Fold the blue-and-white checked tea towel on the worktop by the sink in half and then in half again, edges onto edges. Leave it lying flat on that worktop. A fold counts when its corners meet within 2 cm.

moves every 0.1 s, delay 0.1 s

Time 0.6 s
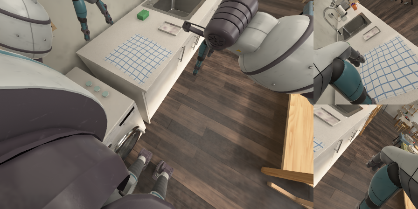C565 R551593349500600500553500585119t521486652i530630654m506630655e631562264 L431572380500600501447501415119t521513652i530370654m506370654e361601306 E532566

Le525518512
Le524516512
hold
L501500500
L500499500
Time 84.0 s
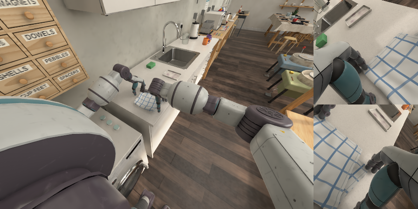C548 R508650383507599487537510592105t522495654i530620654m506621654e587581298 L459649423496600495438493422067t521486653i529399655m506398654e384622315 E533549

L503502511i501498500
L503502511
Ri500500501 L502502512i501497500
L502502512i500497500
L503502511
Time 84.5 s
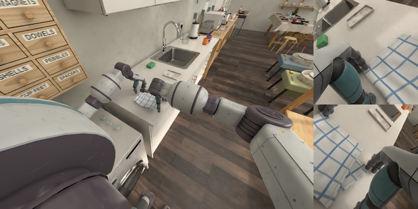C548 R508650383507599487537510592105t522495654i530620655m506621654e587581298 L460649429496600494438493422068t521486653i531399655m506398654e387621319 E533549

L503502511
L502502509i499497499
hold
Ri500500499
Li500499500
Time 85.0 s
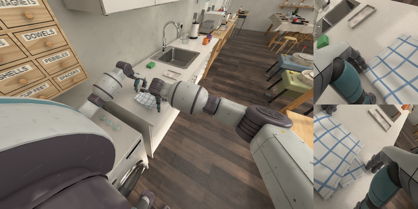C548 R508650383507599487537510592105t522495654i530620655m506621654e587581298 L461649432496600494438493422069t521486653i530397654m506398654e390621322 E533549

hold
R501501500 L501502503
R502501499 L502502507i500500501
R503501498i499500500 L503502510
R503501497 L503502511
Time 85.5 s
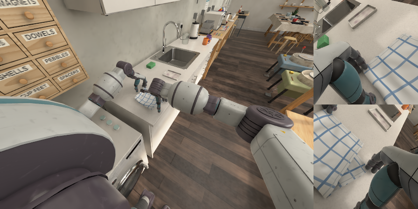C548 R508650383507599487537510592105t522495654i530620654m506621654e588581298 L461649434496600495438493422068t521486653i530397654m506398654e390620323 E533549

R503501497 L503502511
R503501497 L503502512
R504501498 L503502512
R504501498 L503502511
R504501497i500499501 L503502511
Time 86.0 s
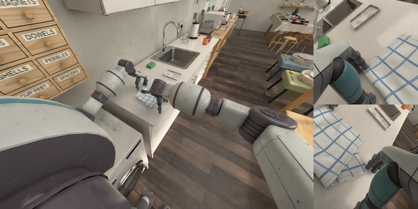C548 R510650381507599487537510592105t522495654i529621654m506621654e590581297 L463649439496600494438493422068t521486653i530398655m506398654e394619327 E533549

R503501497 L503502511
R502501498i501499501 L503502509
Ri501498500
hold
R500502500
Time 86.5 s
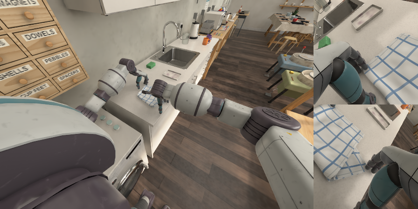C548 R511650380507599487537510592105t522495654i530621655m506621654e591581296 L464649443496600494438493422068t521486653i530398655m506398654e397618330 E533549

L500502500
R499497503 L500500500
R498489507t500499500 L500497500
R496484516t500503500i500496500m500496500 L501492500t500496500i500503500m500504500
R494484526500499501500t500506500i500493500m500493500 L502487500i500502500m500501500
R492489533501498501500t500510500i500491500m500490500 L502487499t501485499i500509499m500505499
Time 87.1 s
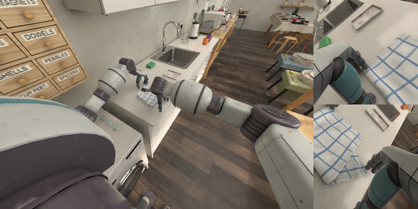C548 R510646383507599486537510592104t522495654i530618655m506620654e590578297 L464647443496600494438493422067t521486653i530397655m506399654e397618330 E533549

R491492538503496502500t500510500i500490500m500489500e481496510 L503490499t500499500i500501500m500502500
R491495540504495503500t500510500i500489500m500489500e483500508 L505494498500501498500t500495500i500504500m500503500
R491497541505493504500t499510500i500489500m500489500e485501506 L507496497501501497500t499506500i500498500m500500501
R492498541506492505500t499509500i500495500m500495500 L508498496501501496500
R491498540507492506500t500507500i500496500m500495500 L508497496501502496500t500504500i500499500m500499500
